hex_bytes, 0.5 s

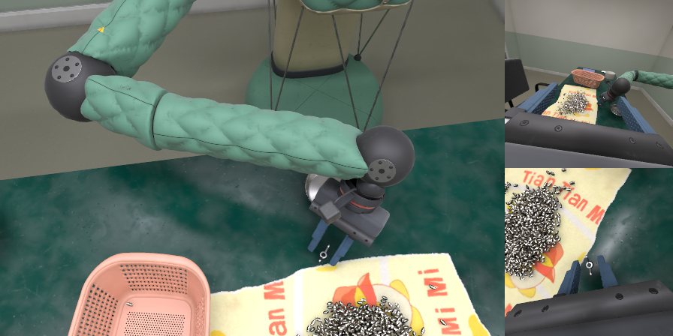R 139 732 237, -28 87 -39, -81 0 58, 32. L 516 456 221, -96 7 -28, -27 8 96, 110. Camera 759, 2 88 48, 100 -2 0

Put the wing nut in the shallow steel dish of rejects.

7D280285080A7FB7E1C2D8008007FF800800800000
